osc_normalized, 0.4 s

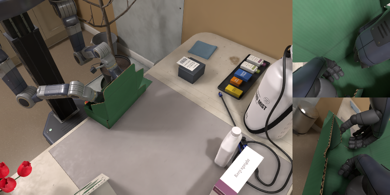R 487 76 768, 17 -1 -99, 23 97 3, 40, tips 14 21 124, 21 74 125, 4 78 125, -13 78 121, -27 80 109. L 459 185 807, -15 -1 -99, -98 -12 15, 45, tips 15 -18 124, 21 -78 125, 4 -78 125, -12 -79 122, -28 -80 109. Base. Camera 1181 -284 1719, -47 44 -76, 73 68 -6

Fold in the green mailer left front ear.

[0.000, 0.000, 0.000, 0.000, 0.000, 0.000, -0.17, 0.000, -0.019, 0.000, 0.003, 0.010, -0.001, 0.000, 0.000, 0.000, 0.000, 0.000, 0.000, 0.000, 0.000, 0.000, 0.105, 0.265, 0.161, -0.078, -0.291, 0.003, 0.03, 0.002, 0.007, 0.000, 0.000, 0.000, 0.000, 0.000, 0.000, 0.000, 0.000, 0.000, 0.000, 0.000, 0.000, 0.000, 0.000, 0.000, 0.000]
